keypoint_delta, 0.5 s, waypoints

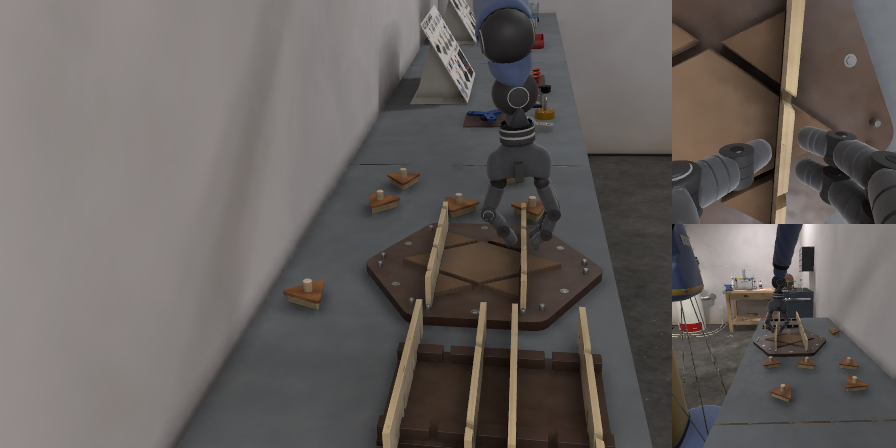R 296 594 1247, 7 100 -2, 98 -7 -21, 20, tips 0 -22 176, 15 20 177, -15 21 178. Camera 669, -3 40 92, 100 7 0

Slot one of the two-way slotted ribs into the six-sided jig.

R502464482496501500504500498t500500500i500500500m500499500
